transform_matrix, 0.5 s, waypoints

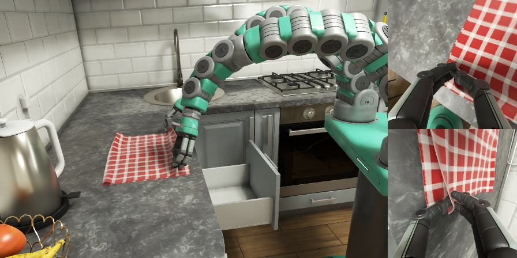R 836 -81 877, 64 21 -74, 71 23 67, 0, tips 0 -8 146, 12 6 148, -12 4 147. L 755 236 882, 28 45 -85, 58 -78 -23, 0, tips 0 4 146, 12 -1 147, -12 -5 148. Camera 599 1084 1324, 11 -93 -36, -99 -9 -6
right matrix: -0.315 0.705 0.636 0.836 0.949 0.233 0.211 -0.081 0.001 0.670 -0.743 0.877; gripper: 0.000; thumb: 0.000 -0.008 0.146; index: 0.012 0.006 0.148; middle: -0.012 0.004 0.147
left matrix: 0.762 0.583 0.281 0.755 0.430 -0.780 0.454 0.236 0.484 -0.225 -0.846 0.882; gripper: 0.000; thumb: 0.000 0.004 0.146; index: 0.012 -0.001 0.147; middle: -0.012 -0.005 0.148

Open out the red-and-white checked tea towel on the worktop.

right matrix: -0.314 0.706 0.635 0.817 0.949 0.232 0.211 -0.089 0.002 0.669 -0.743 0.867; thumb: 0.000 0.006 0.140; index: 0.012 -0.006 0.142; middle: -0.012 -0.006 0.143
left matrix: 0.762 0.586 0.275 0.740 0.433 -0.777 0.457 0.232 0.482 -0.229 -0.846 0.868; thumb: 0.000 -0.009 0.140; index: 0.012 0.008 0.143; middle: -0.012 0.007 0.143
